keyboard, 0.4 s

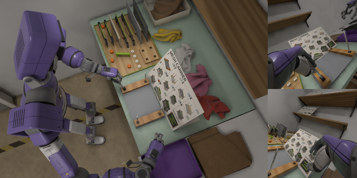R 49 1180 157, 10 84 54, 55 -50 67, 34, tips 15 23 124, 24 71 125, 6 71 125, -10 40 66. L -164 1277 527, 36 91 -20, -93 36 -2, 0, tips 15 -43 124, 24 -56 125, 6 -52 124, -10 -40 63. Base. Camera 1414, -5 94 35, 100 5 0

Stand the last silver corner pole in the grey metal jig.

L> d20 f8 s9 i4 j10
